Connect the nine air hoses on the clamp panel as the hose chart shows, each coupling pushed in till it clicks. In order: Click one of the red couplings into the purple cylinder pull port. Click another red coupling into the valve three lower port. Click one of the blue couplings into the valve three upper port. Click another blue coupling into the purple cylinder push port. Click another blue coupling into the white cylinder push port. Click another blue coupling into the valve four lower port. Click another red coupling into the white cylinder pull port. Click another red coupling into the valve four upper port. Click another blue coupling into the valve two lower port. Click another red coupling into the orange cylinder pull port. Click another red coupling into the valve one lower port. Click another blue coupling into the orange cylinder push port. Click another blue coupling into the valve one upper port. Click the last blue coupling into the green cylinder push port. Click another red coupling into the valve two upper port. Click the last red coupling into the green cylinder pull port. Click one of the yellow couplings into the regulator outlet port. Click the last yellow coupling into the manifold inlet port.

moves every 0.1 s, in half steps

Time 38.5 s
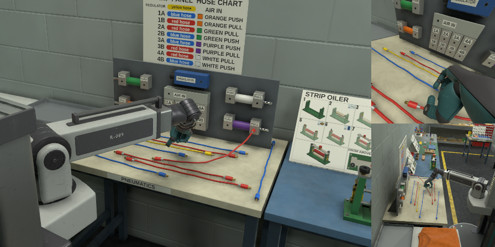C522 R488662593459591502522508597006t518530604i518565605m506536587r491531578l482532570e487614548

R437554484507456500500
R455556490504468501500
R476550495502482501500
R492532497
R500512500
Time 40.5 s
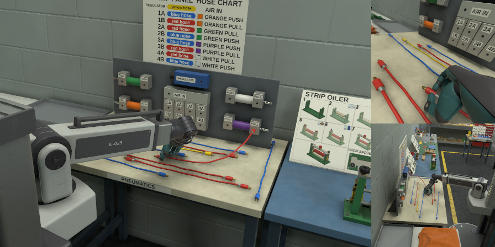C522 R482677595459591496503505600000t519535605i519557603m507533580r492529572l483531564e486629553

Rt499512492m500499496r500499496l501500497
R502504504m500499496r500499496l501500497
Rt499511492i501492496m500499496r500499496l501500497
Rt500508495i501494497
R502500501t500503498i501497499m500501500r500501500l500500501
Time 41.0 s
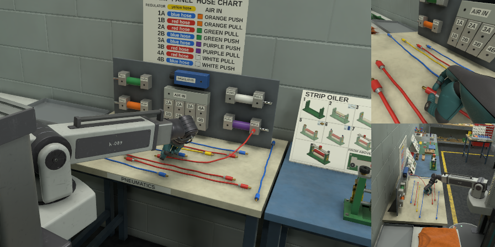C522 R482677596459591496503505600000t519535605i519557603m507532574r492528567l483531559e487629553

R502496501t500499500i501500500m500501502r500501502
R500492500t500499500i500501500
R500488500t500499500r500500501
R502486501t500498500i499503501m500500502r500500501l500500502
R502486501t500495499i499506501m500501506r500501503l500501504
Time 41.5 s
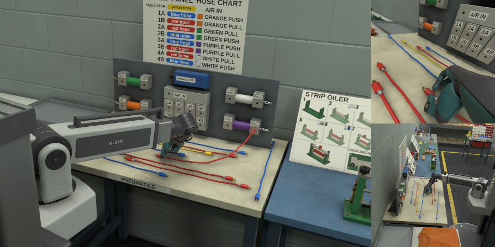C522 R482675596459591496503505600000t519534605i520559603m507533576r492529569l483531561e487627553

R502490501t499496500i498507502m500502508r500500504l499501504
Rt499498499m500502507r500500504l500501507
Rm500501503r499501503l500500505
Rm500501503r499501503l500501502
R500498500m500501502l500501502
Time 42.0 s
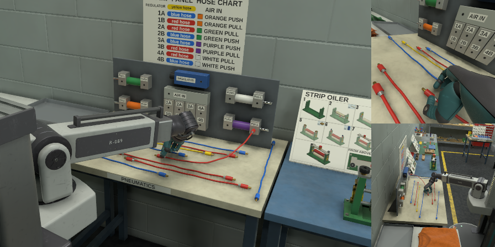C522 R482673596459591496503505600006t518530604i518566605m507535585r491530576l482532568e487625553

R500484500500504500500r500501502l500501502
R502470501500508500500l500500503
R500474503500514500500m499501501r500501501l500500501
R500488503500518500500l501500501
R500512500500514500500
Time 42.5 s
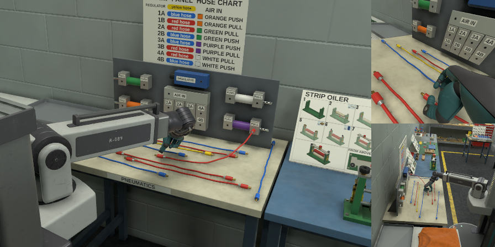C522 R482669596459591501513505599006t518530604i518566605m506536587r491531578l482532570e484622552

R502530501500508500500
R502528501
R502514501
hold
hold
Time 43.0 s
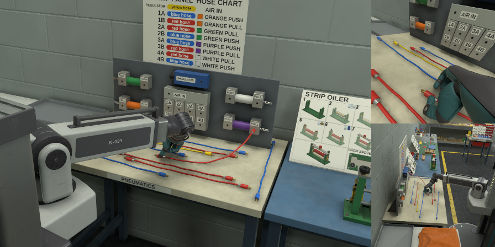C522 R482673596459591501515505599006t518530604i518566605m506536587r491531578l482532570e483625551

R500514500502512501500
R498526499500522503500
R497530498500520503500
R498526499502512501500
R502518501
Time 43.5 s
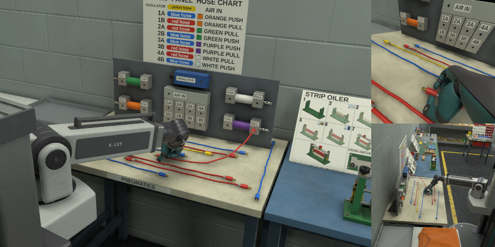C522 R482678597458590508528504596006t518530604i518565604m506536587r491531578l482532570e480630548

R501516498
R501514498
R501512498497500500500t499500500i499502503
hold
R501512498i499503504
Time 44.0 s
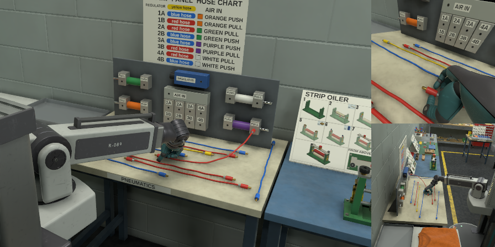C522 R482678597458590508528504596005t518530604i519564603m506536587r491531578l482532570e480630548

Rt499501501i499502504
Rt499504500i499498502
Rt499505500
Rt499505500i500497501
Rt499499500i500497501
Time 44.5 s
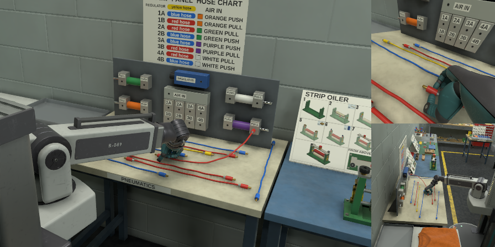C522 R482679596458591508528504596000t519533603i519560603m506536586r491531578l482532570e480630548

Rt500507497i501494498m500499499r500500498
Rt501518491i503485491m501498496r500499496l501499497
Rt502528483i505478483m501498496l501499496
Rt502528482i505478482m500498496r500499496l502499496
Rm500498496r500499496l502500496
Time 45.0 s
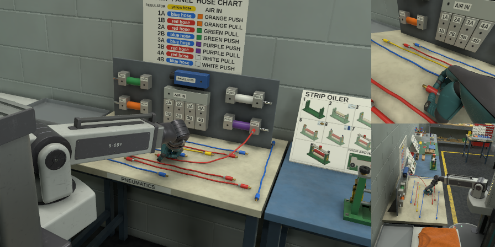C522 R482679596458590508528505596000t519535603i519558602m506534582r492530574l483531566e480630548

Rm500499496r500499496l502500496
Rm500499496r500499496l501499496
Rm500499496r500499496l500499496
Rt502526481m500499496r500499496l500500497
R503494507500502500500m500499496r500499496l500500498
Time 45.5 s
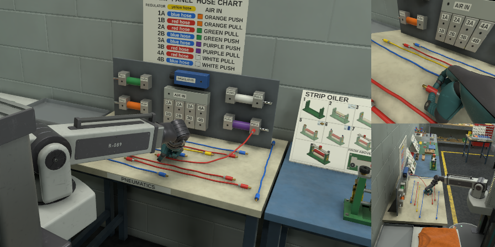C522 R482679596458590508528505596000t519536603i519558602m507532575r492529569l483530559e480630548

R506472512499504502500m500499496r500499496l500501498
R517452527498512503500m500500497r500500496l500501498
R530444544496520502500t502522483i504480486m500500497r500500496l500500498
R541452562496532502500t502518486i503484489m500500496r500500496l501500497
R548464574499542502500t502517488i503485491l501500498
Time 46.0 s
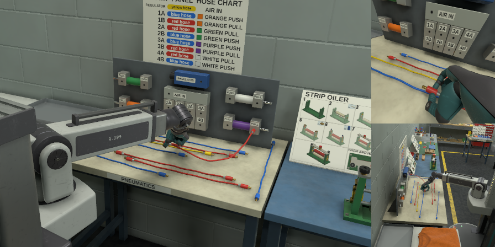C522 R488667607458590513545508589000t518536605i519559603m507532570r492528564l483531555e482621555

R544474572505550496500t503520485i504482487l501500500
R536482563507552490500t503522483i504480485m500501500r500501499l500500502
R526486549512552484500t503525480i505478483
R519488538512550479500t504527477i506477480m500501501
R513490529512550477500
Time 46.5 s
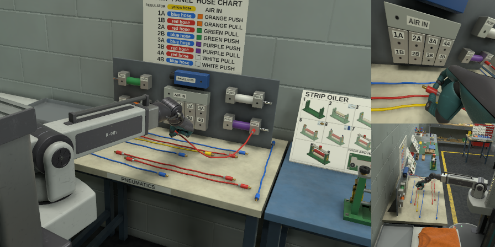C522 R497663621478591535579496561000t518536605i519558603m507532569r492529563l483531556e474619564

R511492525510548475500
R506494522509546474500
R506496519507544473500
R505498516506546472500
R507498517504546474500
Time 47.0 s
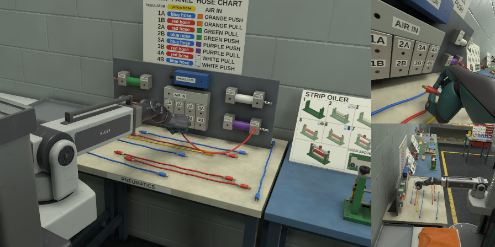C522 R500661627515589542594474524000t518536605i519558603m507533570r492529563l483531556e458622572

R509498519503548472500
R510498520499548470500
R511500523497548470500
R511500525496546472500
R514504532493544475500
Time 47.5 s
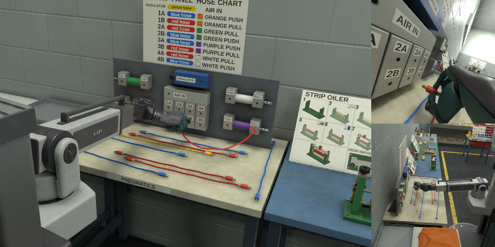C522 R503660632550582528586452486000t518536605i519558603m507533570r492529563l483531556e447630592

R516506536494540478500
R518508540495530484500
R518510540495518489500
R516508526496510495500t503524480i505479484
R507504510498504499500t503520484i504482488m500499499r500500498l501500499
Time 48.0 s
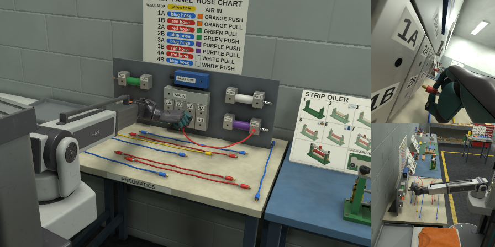C522 R507662640562577514577443472000t518536605i519558603m507533570r492529563l483531556e447637613

Rt502516487i503486491m500499498
Rt502513490i502489494m500499499
Rr499500499l500500501
hold
R503500500m500501501r499500500l500500502
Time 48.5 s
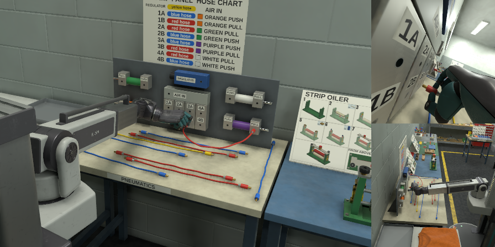C522 R507662640562577514577443472000t519536603i519560604m507531568r492528562l483531555e447637613

hold
Rt501512493i503487492
R503500500
hold
hold
R502502504496500502500
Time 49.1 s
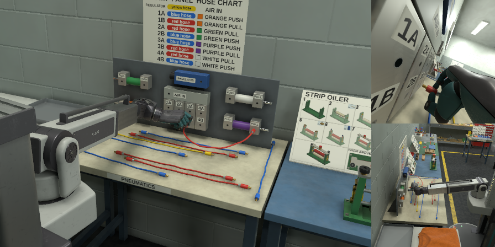C522 R508662640562577514577443472000t519536603i519560604m507532569r492528563l483531556e448637613

R503504510493500503500
R505504511
R506502509
R505502506499500502500
R503500507
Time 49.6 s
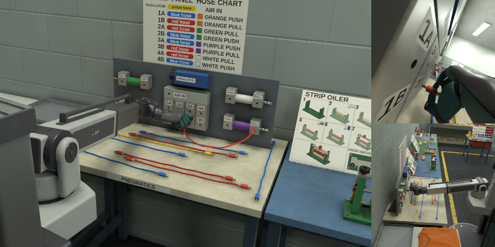C522 R508662642561578511578443474000t519536603i519560604m507532569r492528563l483531556e448637616

R503500507
R504500508
R505502511i503486491
R505502511t501515491i504484488
R503502512t502517490i504481486
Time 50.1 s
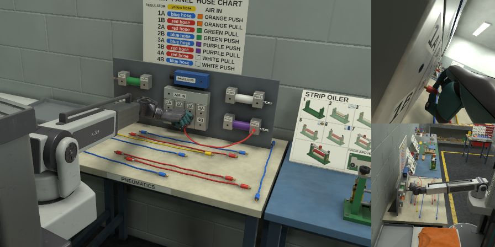C522 R509662644561578511578443474000t518536603i519560604m507532569r492528563l483531556e449637618

R503502512t503520487i505479483
R503502510t503522485i505478481
Rt504524482i506476478
Rt504526481i506476477
Ri506476478
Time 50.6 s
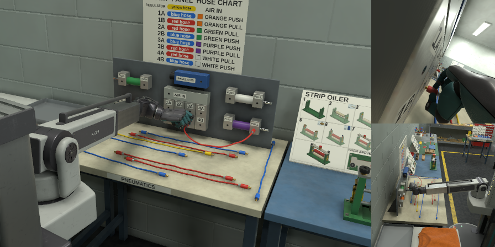C522 R509662644561578511578443474000t518537603i519559603m507532569r492528563l483531556e449637618

hold
R503504512
R505504516
R506504519
R503506520
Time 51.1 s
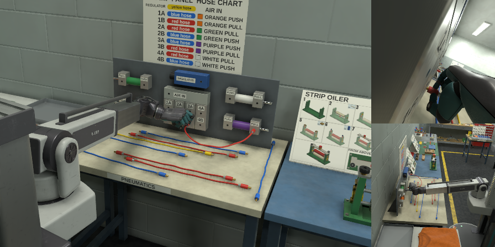C522 R509662645561578512578443474000t515537603i519559603m507532569r492528563l483531556e449637620

R503508520t506525480i506476480
R503508520
hold
hold
R503506507
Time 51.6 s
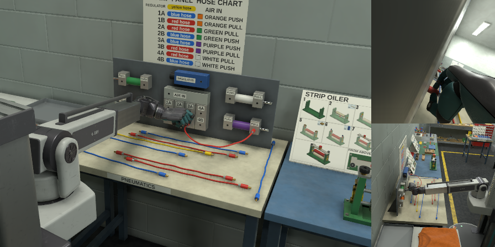C522 R509662646561578512578443473000t515537603i519559603m507532569r492528563l483531556e450637621

R502504501
R501504496
R499504494
R499502494
hold
hold
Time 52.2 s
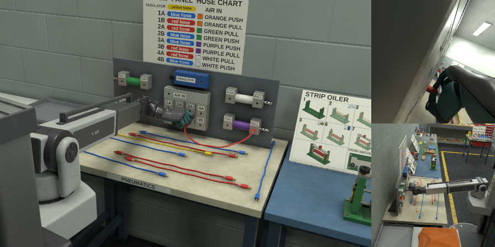C522 R509662646561578511578443474000t518537604i519559603m507532569r492528563l483531556e449636619

R501502498t502514491i503486491
Rt499500500i500501500r500500501l500500501
R501502498t500499500r500500499l499500500
Rr500500499l500500499
Rt500499499i500499499r500500499l501500500
R498500499t500498500i499500500m500500501r500500501l501500501
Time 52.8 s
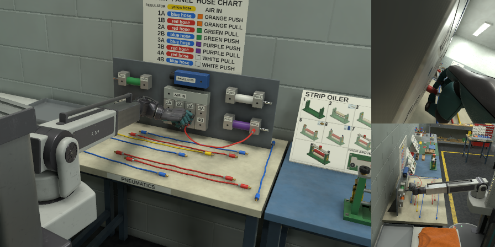C522 R509662646561578511578443474000t518535604i519562603m507532569r492528563l482531555e449637619

R484488495502496501500t499494500i499504501m500500502r500500502l500500502
R463476493500488503500t500494500i499505501m500501508r500501506l501499505
R433474494503476507500t500497500i499504501m500501506l500500506
R411478497503466510500i500500501m500502510r499502510l500501507
R397484499502460514500l500501505
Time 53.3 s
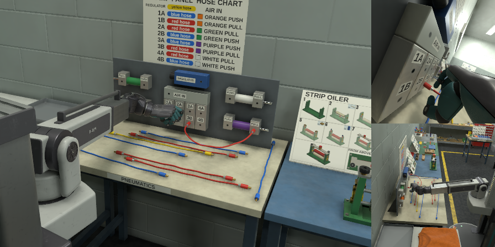C522 R493658645554581523584447489006t518530604i518566605m507534579r491530573l482531563e439631610

R392492503501456516500m499502506r500502506l501500506
R389498506501454516500r500501503l500501506
R390502509501452516500m500501503l500501505
R390504509498452516500m500501503r500500501l500501502
R390506509497450518500m500501503l500501502
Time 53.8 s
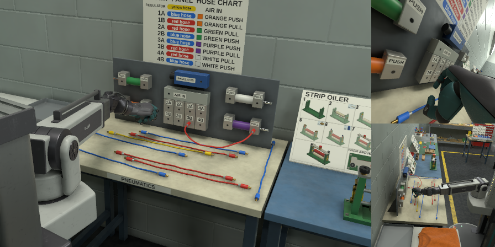C522 R466658647533586539588457521006t518530604i518565605m506535585r491531578l482532569e423625593

R389508511495450521500
R389508511493452520500
R391508510492456521500
R396508511491458523500
R403508508488462526500
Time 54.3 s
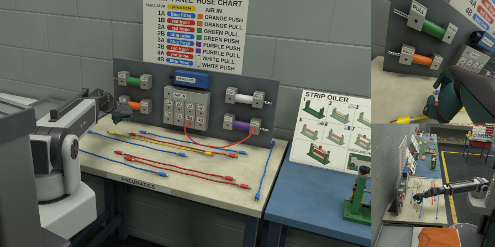C522 R433660649498592539576476560006t518530604i518565605m506536586r491531578l482532570e415621585

R403510509486464529500
R399512506484460528500
R398516508486456527500
R399526506486456522500
R411538507487460518500
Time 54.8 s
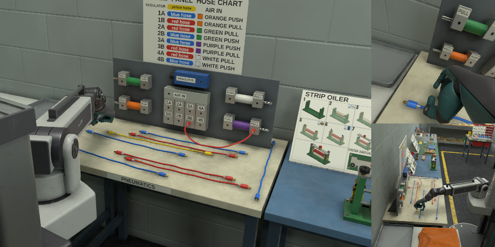C522 R408664650470593523556497583006t518530604i518565605m506536586r491531578l482532570e410619588

R436546506491470513500
R468548504493482510500
R489532502
R497512500500496503500
hold
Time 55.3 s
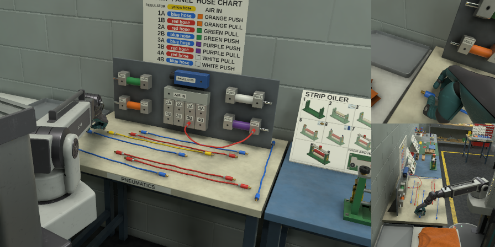C522 R398673650461591514543504590006t518530604i518565605m506536586r491531578l482532570e409625591

hold
hold
hold
R503512502499500502500
R503524502
R502528501
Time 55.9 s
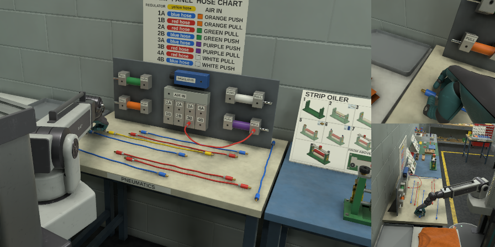C522 R398675650461591513543505590006t518530604i518565605m506536586r491531578l482532570e409627592

R502524501
R502518501
R503512500
R501510498
Ri499502502
Ri499503503
Ri498503503
Rt500502500i499501502
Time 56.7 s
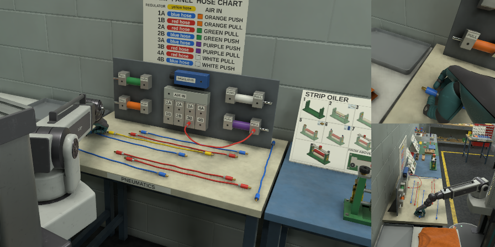C522 R398678651461591514543504590005t518530604i519564603m506536586r491531578l482532570e409630592

Rt500505500i500497501
hold
Rt499504500i500497501
Rt499499500i499501501
Rt500510495i501491496m500499498r500499497l500500499
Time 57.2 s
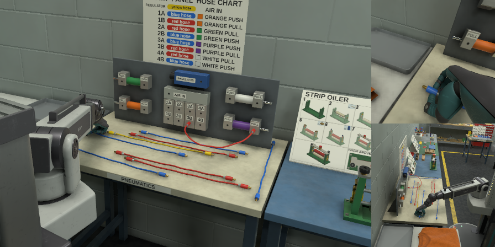C522 R398678650461591514543505590000t518534604i519561603m506536586r491531578l482532570e409630592

Rt502520488i504482488m500498496r500499496l501499496
Rt503527482i506477482m500498496r500499496
Ri506477482m500498496r500499496l502499496
Rt503526482m500498496r500499496l501500496
Rm500499496r500499496l501500496
